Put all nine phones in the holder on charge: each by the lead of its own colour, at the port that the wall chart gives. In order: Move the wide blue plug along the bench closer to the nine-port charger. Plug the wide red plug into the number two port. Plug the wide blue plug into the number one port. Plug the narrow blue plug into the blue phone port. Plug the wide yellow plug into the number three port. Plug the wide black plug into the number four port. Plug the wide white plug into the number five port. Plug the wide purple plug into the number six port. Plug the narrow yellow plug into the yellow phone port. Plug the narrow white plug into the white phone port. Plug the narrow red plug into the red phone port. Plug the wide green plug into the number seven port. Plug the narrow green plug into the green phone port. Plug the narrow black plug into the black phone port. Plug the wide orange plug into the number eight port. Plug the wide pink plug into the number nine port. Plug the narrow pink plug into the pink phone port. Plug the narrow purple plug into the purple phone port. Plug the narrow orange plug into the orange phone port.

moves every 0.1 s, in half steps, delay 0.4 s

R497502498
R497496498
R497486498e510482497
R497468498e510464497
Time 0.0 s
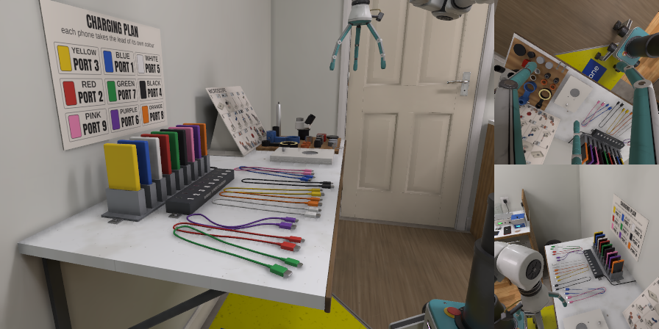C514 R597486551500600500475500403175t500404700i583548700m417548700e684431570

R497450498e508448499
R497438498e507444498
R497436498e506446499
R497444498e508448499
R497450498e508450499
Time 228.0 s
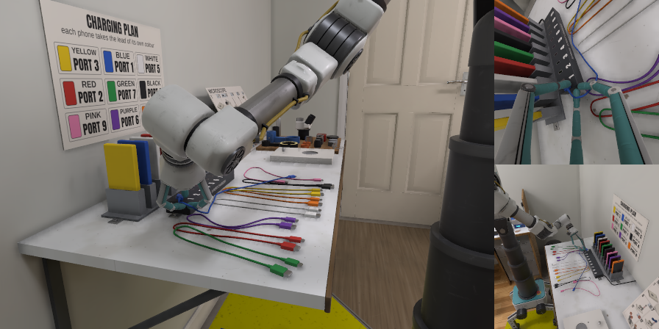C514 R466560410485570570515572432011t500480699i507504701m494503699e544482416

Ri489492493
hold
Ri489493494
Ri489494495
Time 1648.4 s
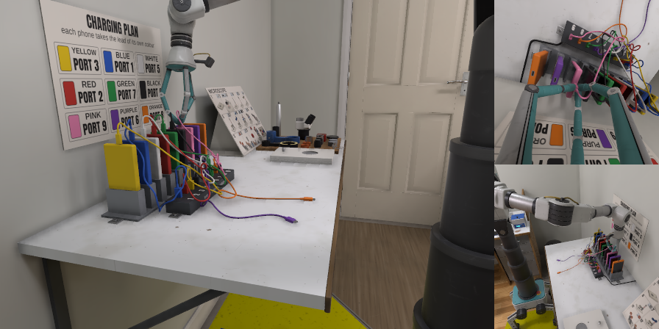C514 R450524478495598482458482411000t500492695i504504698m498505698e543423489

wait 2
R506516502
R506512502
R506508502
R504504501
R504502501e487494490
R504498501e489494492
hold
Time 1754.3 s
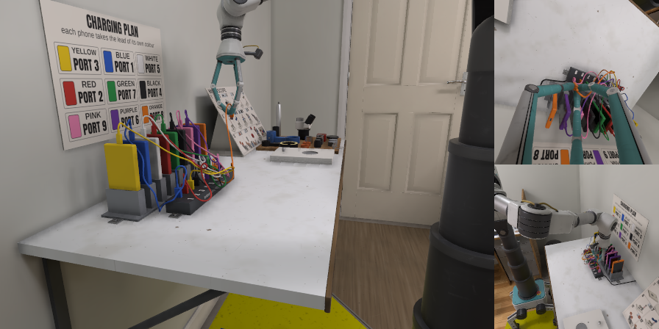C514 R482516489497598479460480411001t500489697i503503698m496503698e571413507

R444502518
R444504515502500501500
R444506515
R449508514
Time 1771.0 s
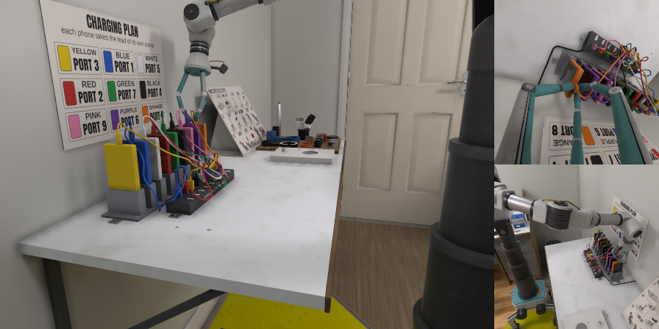C514 R456526500490596472465471411021t500481695i513508699m486508700e547424492

Rt500498502
hold
Rt500499501
hold
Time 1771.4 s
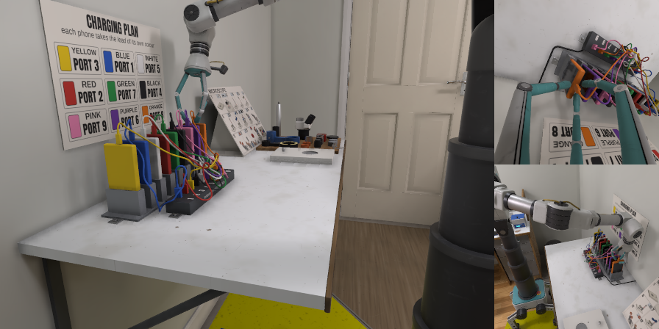C514 R456525500490596472465471411025t500480698i516509700m484509700e547424492

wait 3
R504498498
hold
hold
R503500500
hold
hold
R504488501
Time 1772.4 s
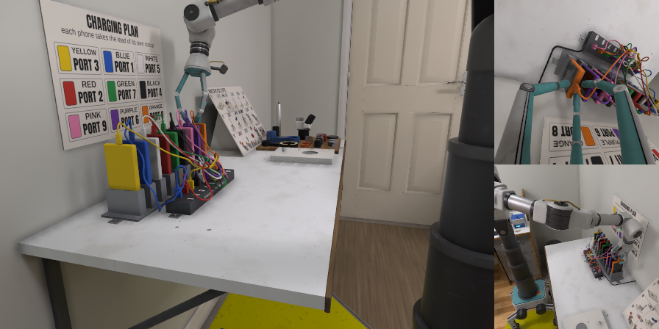C514 R456525499490596472465471411025t500478699i515509700m484509700e548424492

R505474504
R505462506e491478498
R508458506
R510446510
R516434515
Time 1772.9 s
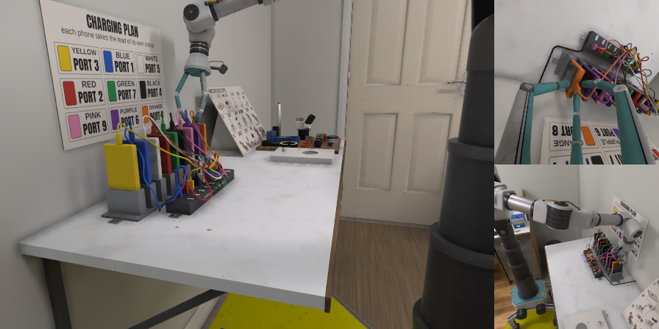C514 R456523500490596472465471411025t500478699i515509700m484509700e548423493

R524424518
R532422514
R552426504503498500500
R574432491506498499500
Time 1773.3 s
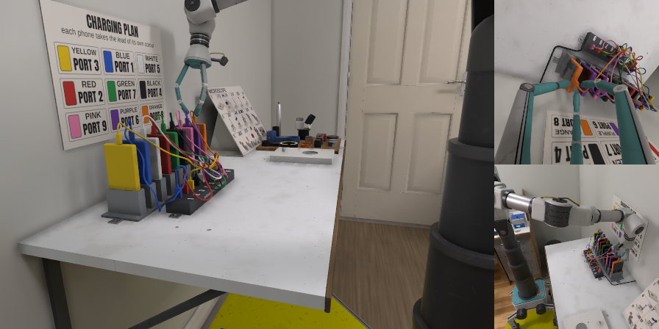C514 R457516501490596473464471411025t500478699i515509700m484509700e551417496

R596440479507500498500e594458548
R609448471508500496500e600462540
R612452467508500496500e599468534
R612456464508500496500e597476527
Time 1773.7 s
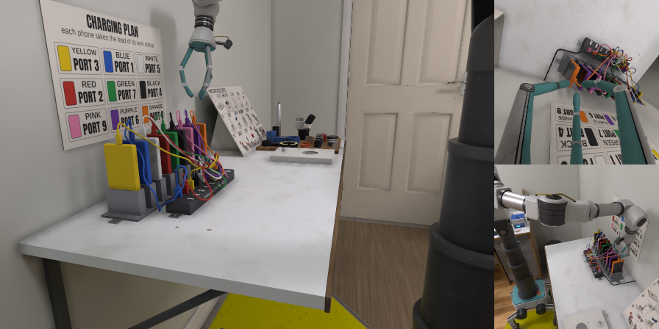C514 R464502503490596474465472410025t500478699i515509700m484509700e562411502

R612454464508500496500
R614456465508500496500
R612454467508498496500
R611456465508500496500
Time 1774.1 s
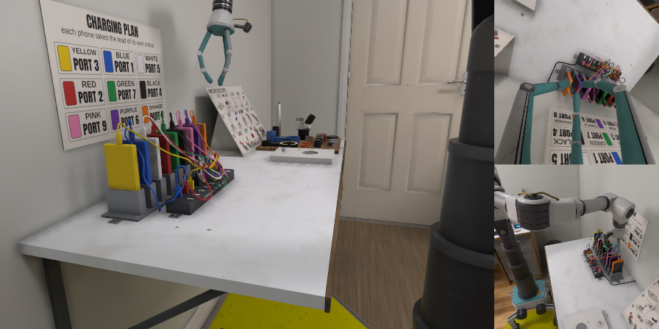C514 R483493498491598480464478409025t500478699i515509700m484509700e582404510

R611456465508500496500
R605458466508500496500
R575470476
hold
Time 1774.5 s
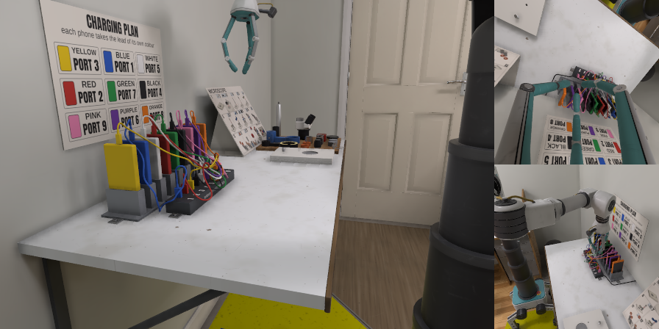C514 R500486494492598484464483408025t500478699i515509700m484509700e600404512

hold
R500502497500500497500
hold
hold
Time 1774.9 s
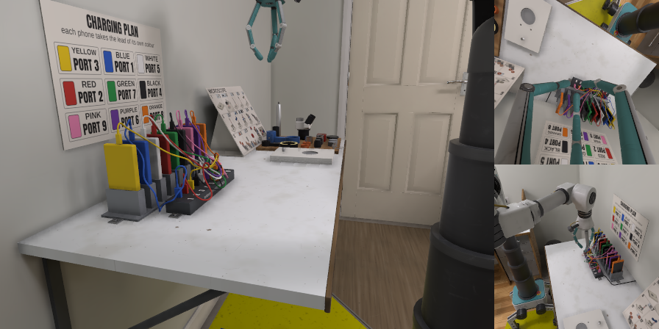C514 R516479489493599489464487408025t500478699i515509700m484509700e613405512

hold
hold
hold
hold
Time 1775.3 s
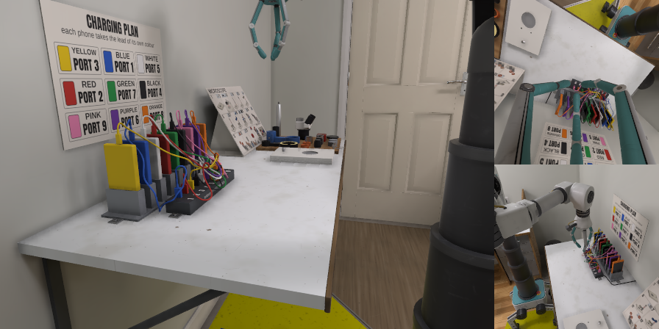C514 R516479489495599489464488408025t500478699i515509700m484509700e612405512

hold
hold
hold
hold
